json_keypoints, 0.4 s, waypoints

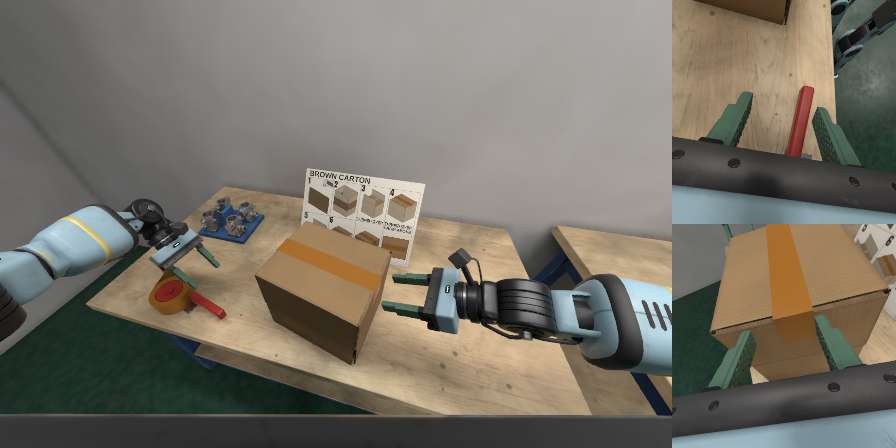R 372 -121 1020, 40 80 -44, 89 -46 -3, 64. L 492 369 918, -24 -55 -80, -90 43 -3, 65. Base. Head 0 41. Camera 114 0 1438, 75 0 -66, 0 -100 0
{"right": {"points": [324.3, -217.2, 1073.4, 335.0, -101.6, 1021.6, 409.6, -140.1, 1019.0]}, "left": {"points": [520.4, 435.2, 1014.1, 453.6, 387.2, 917.0, 529.8, 350.7, 919.5]}, "base": [0.0, 0.0, 0.000], "head": [0.002, 0.723]}

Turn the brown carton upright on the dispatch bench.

{"right": {"points": [324.3, -217.1, 1073.6, 335.0, -101.5, 1021.8, 409.6, -140.1, 1019.2]}, "left": {"points": [565.8, 334.2, 1059.3, 488.8, 264.3, 986.1, 565.3, 228.5, 988.5]}, "base": [0.1, -0.1, 0.000]}
